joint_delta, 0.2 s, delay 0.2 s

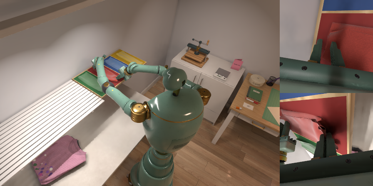R joints 93 -14 -88 54 91 -61 142, 560 224 1185, 43 51 -74, -63 -42 -65, 3. L joints 88 28 -69 35 85 -64 -40, 756 362 1189, 68 0 -74, -66 -43 -61, 20. Torso joints 447. Base. Camera -684 597 2302, 64 -31 -70, -36 -93 8

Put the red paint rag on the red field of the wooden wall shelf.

R501492513478538471483512 L490492481486426593486500
